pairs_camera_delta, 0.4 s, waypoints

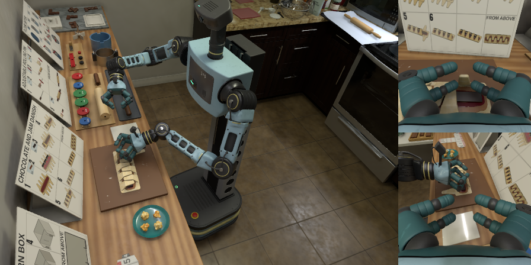R -365 -105 1384, 11 96 -26, -98 6 -18, 29, tips 19 -23 109, 19 23 109, -19 23 109, -19 -23 109. L -359 81 1321, -92 39 -8, -34 -67 66, 22, tips 19 20 109, 19 -18 109, -19 -18 109, -19 18 109. Base. Camera 1076, 8 -72 -69

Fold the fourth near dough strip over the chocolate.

R: position x=+0 y=+0 z=+0 grip=+1 thumb thumb_x=+0 thumb_y=+0 thumb_z=+0 index index_x=+0 index_y=+0 index_z=+0 middle middle_x=+0 middle_y=+1 middle_z=-1 ring ring_x=+0 ring_y=-1 ring_z=-1 | L: position x=+59 y=-19 z=+36 rotation rx=+5.5 ry=+10.7 rz=-10.5 grip=+5 thumb thumb_x=+0 thumb_y=+2 thumb_z=+0 index index_x=+0 index_y=-3 index_z=+0 middle middle_x=+0 middle_y=-3 middle_z=+0 ring ring_x=+0 ring_y=+3 ring_z=+0 | base forward=+0 left=+0 turn_left=+0.0
